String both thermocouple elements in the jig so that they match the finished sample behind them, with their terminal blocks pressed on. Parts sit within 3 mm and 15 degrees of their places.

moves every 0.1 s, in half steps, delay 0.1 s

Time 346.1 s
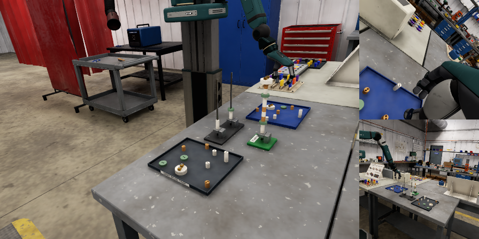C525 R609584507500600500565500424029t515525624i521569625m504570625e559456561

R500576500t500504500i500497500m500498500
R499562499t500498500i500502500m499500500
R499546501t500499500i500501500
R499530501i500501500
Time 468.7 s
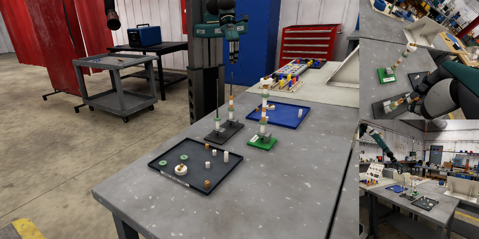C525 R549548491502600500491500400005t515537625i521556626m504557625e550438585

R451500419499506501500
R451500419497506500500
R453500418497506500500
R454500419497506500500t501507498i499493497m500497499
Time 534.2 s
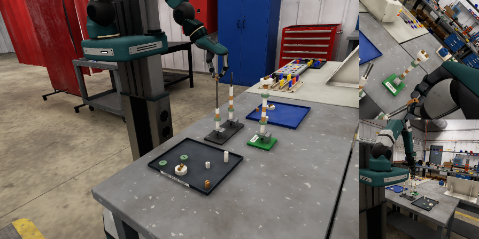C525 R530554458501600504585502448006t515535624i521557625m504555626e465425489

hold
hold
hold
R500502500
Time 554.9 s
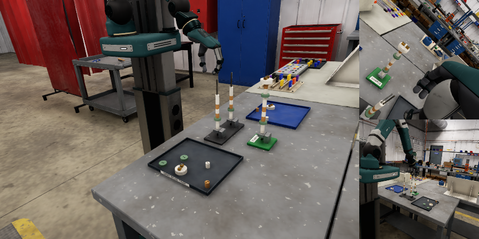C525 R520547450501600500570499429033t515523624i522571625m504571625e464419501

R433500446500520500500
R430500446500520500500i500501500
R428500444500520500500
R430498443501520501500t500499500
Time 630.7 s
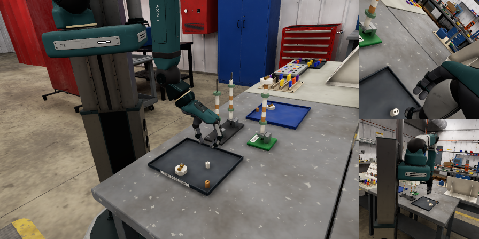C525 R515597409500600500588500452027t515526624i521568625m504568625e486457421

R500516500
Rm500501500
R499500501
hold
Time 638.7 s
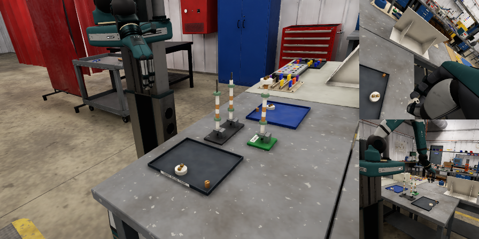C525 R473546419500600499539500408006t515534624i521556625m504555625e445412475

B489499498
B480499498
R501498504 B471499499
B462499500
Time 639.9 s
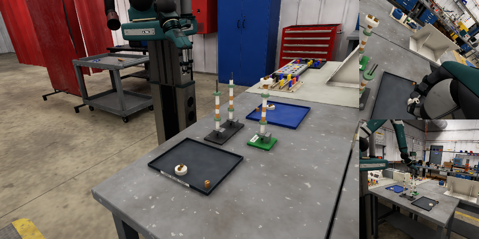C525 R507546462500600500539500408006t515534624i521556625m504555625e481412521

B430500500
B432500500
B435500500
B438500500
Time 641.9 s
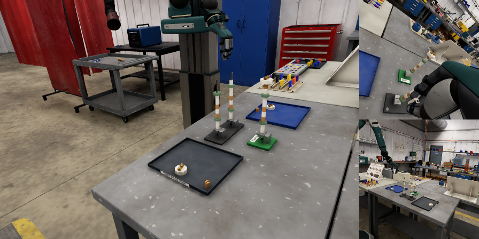C525 R545547506500600500534500406006t516535624i521556625m504555625e518415566

R472502418499512499500
R471500413499512499500
R472500415499512499500
R472502418499510499500
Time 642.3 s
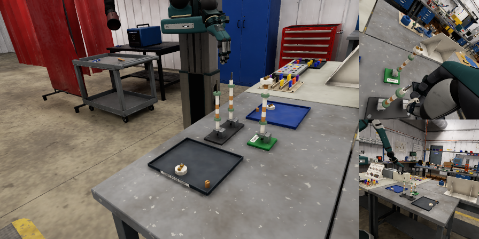C525 R539547488501600500526500403006t516535624i521556625m504555625e515420559

R472502418500510500500
R472502418500510500500
R472500418499510499500
R475500426499508499500
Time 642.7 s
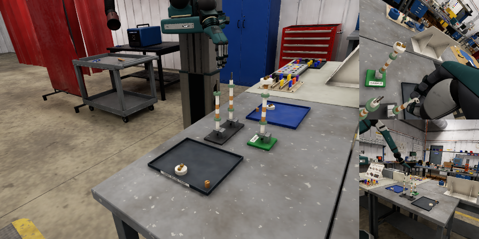C525 R534548470502600500518500402006t516535624i521556625m504555625e513428551

R478502440497506500500
R486510463
R493516484
R497512497
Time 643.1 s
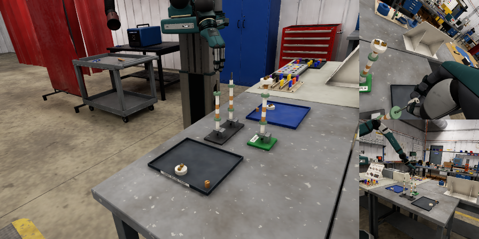C525 R531549459502600500515500401006t516535624i521556625m504555625e511433547

hold
Rt500507498
R500500500
hold
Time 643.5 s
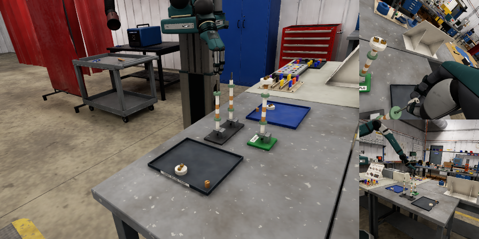C525 R530550459502600499515499401006t516535624i521556625m504555625e511434547

R500504500500502500500
R499510499
R499512499499502499500
R499510499
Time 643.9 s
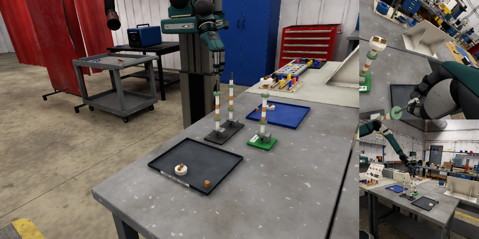C525 R530552458502600499514499401006t516535624i521556625m504555625e512435546

hold
hold
R499500501
hold
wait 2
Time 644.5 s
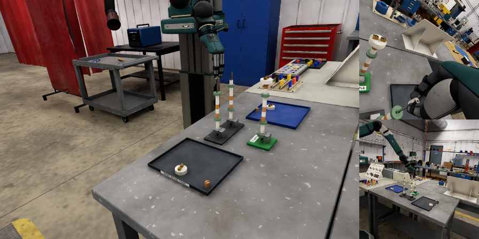C525 R530553458503600499513498401006t516535624i521556625m504555625e511435546

R501500501
R501502501
hold
R499502501
R500504503
R501504501
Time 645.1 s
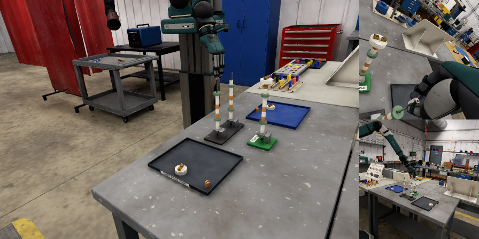C525 R530553459503600499514498401006t516535624i521556625m504555625e512436545

R500504500
R500504500
R500504500
R500504500
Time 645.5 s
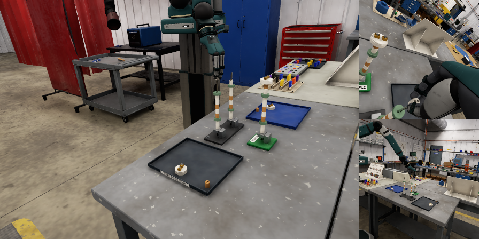C525 R531554459503600499514498401006t515535624i521556625m504555625e512436545

hold
hold
hold
hold
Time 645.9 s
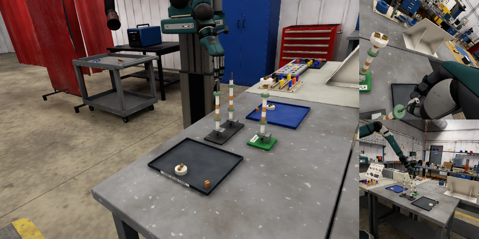C525 R531555459503600499514498401006t515535624i521556625m504555625e512437545

hold
R500500503
hold
hold
R501502501
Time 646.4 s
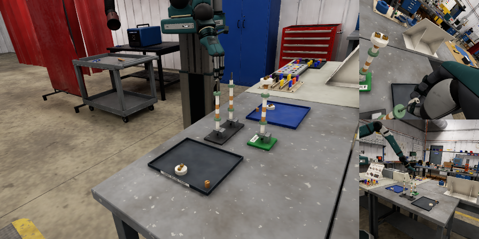C525 R531555459503600499514498401006t515535624i521556625m504555625e512436545

R501506501
R500508500
R500510500
R500510500
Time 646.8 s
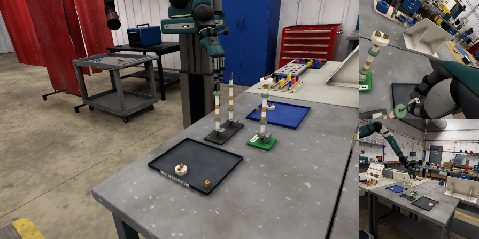C525 R531556459503600499514498401006t515535624i521556625m504555625e512438544

R501510501
R501510501
R500510500
R500508500
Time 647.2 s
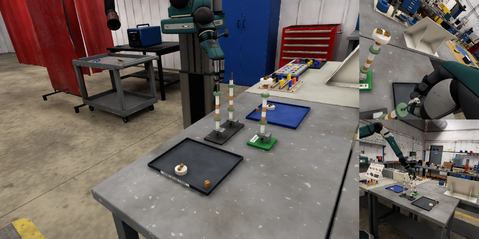C525 R531558459503600499514498401006t515535624i521556625m504556625e512439544

hold
hold
hold
Rt500503499i500497499
Rt500499500i500499500m500499500
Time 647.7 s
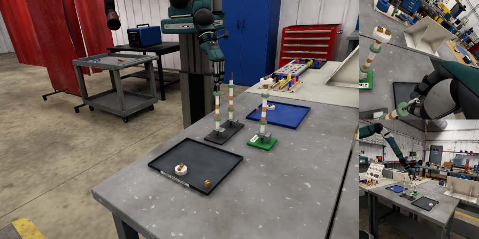C525 R531559459503600499514498401006t515535624i521556625m504556625e512439543

Rt500498500i500502500m500502500
Rt500496500i500504500m500505500
Rt500490500i500513500m500514500
Ri500513500m500514500
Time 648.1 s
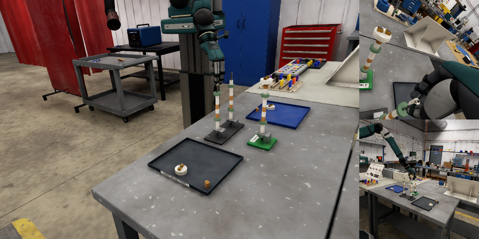C525 R531559459503600499514498401017t515530624i522561626m504562625e512439543

Rt500494500i500509500m500509500
Rm500502500
hold
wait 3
R499484501
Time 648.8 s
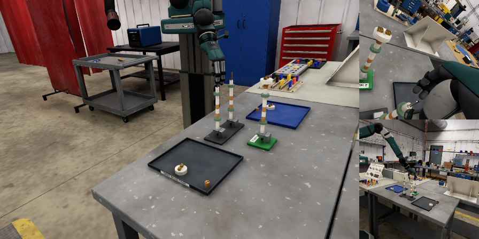C525 R531559459503600499514498401031t515524624i522570626m504570625e512439543

R500466503
R507450507500498500500
R515444513501496501500i500499500
R537456529501492501500
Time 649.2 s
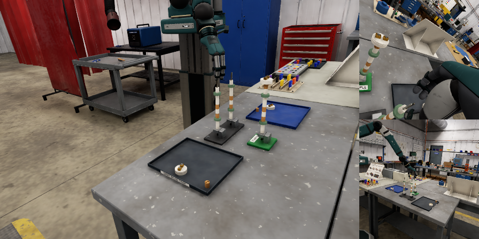C525 R532551460503600499515498401031t515524624i522570626m504570625e512433548

R558478544500488500500
R567492552500484500500
R570498554501484501500
R570500554500484500500
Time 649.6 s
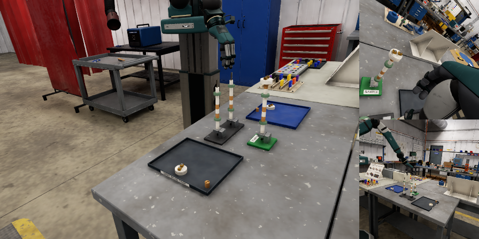C525 R543546469502600499524498403031t515523624i522569626m504570625e518427553

R570500554500484500500t501501500i500499500
R570500554500484500500i499500500
R569500556503484500500
R566500559503484500500
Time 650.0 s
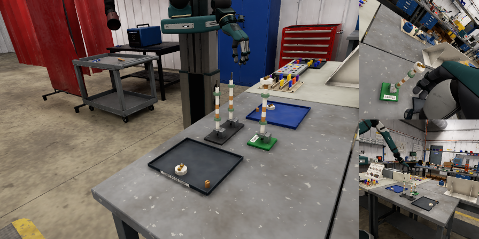C525 R558547481502600499536498407030t515524624i521569626m504570625e524425558

R562500563500484500500
R557502567500484500500
R555502570500484500500i500499500
R553502571500484500500i501500500
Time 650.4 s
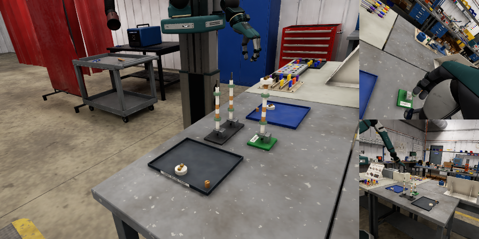C525 R571547494501600499547499412030t515524624i521569625m504570625e530422563

R552502573500484500500
R552500573500484500500
R552504573501482501500
R545524563501484501500
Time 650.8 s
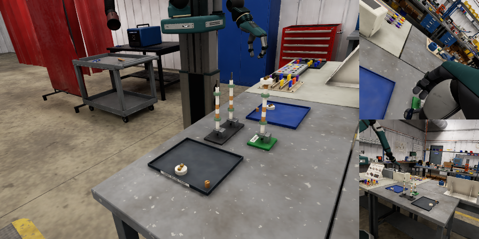C525 R581547509501600499557499418030t515524624i522569626m504570625e535420569

R535548547500488500500i500499500
R521570527m500499500
R508580511
R503584503
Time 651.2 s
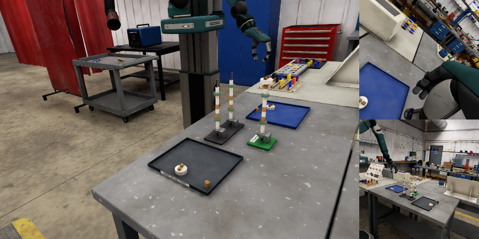C525 R587559517501600500563499423029t515524624i522568625m504569625e542428565

R501584501500500500500
R501586501i500501500
R500586500i499500500
R499584501500498500500t500501500
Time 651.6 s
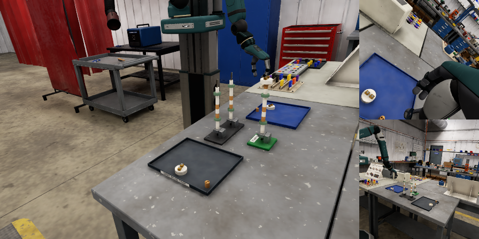C525 R587577518501600500563500423029t515524624i521569626m504569625e549443558

R499582501
R500572500
R500560500500500500500
R499544501i501500500
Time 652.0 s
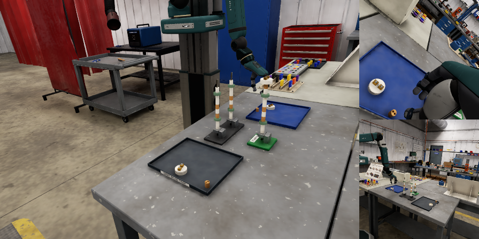C525 R587594518500600500564500423028t516525624i521568625m504569625e552458554

R499530501
R499514501
hold
hold
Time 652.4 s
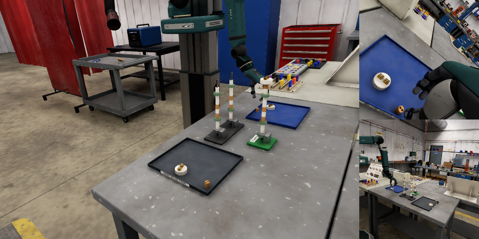C525 R587600518500600500564500423028t516525624i521568625m504569625e553461553

R500504500i500499500
R499510499
R499514499t500504499i499497499m500499499
R499518499t500499500i500499500m501500500
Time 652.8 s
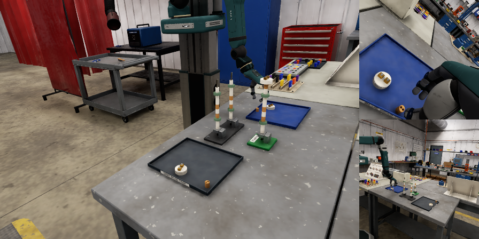C525 R587602518500600500564500423027t516526624i521567625m504569625e553463553

R501520499t500503500i500498500m500499500
R500522500t500500501i500500501m500498501
R499522499t500503500i500498500m500499500
R499522499t500499500i500500499
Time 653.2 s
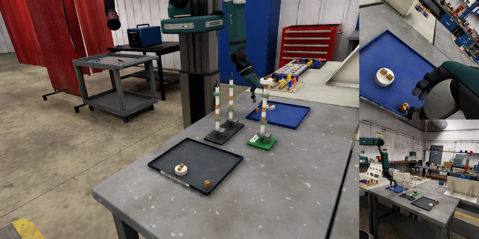C525 R587606517500600500564500423024t516527624i521566626m504567625e553468552

R500522500t499500500i500500499m500499500
R500520500m500501500
R500518500t500504499i500497500m500499500
R499516499t500501500i500502501m500499500
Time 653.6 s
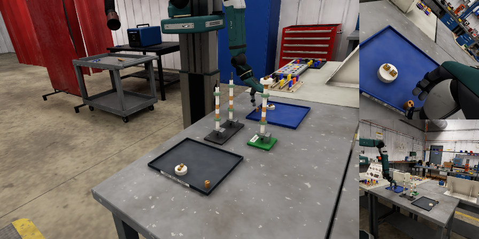C525 R587611517500600500564500423023t515528624i521565625m504567625e554472552

R499512501t500504499i499500500
R500508500t500498500i500501500m500501500
Rt500499500m500499500
Rt500498501m500499500
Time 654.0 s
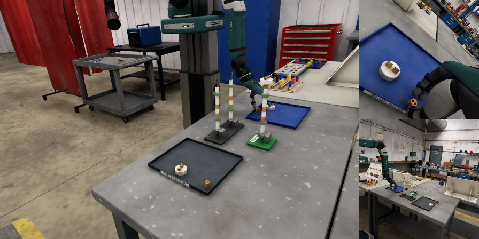C525 R587613517500600500564500423022t515529624i521565625m504566625e554474552

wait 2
R499500501t500501500i500501500
R499502501t500505499i500498500m500498500
R500502500t500505500i500496500m500495500
Rt500505500
Rt500503500i500496500m500495500
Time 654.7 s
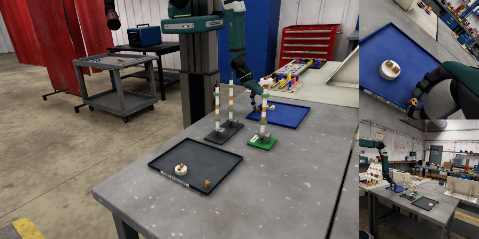C525 R587613517500600500564500423015t515532624i521563625m504562625e554474552

Rt500504500i500496500m500495500
Rt500499500i500496500m500495500
Ri500496500m500495500
Ri500501500m500495500
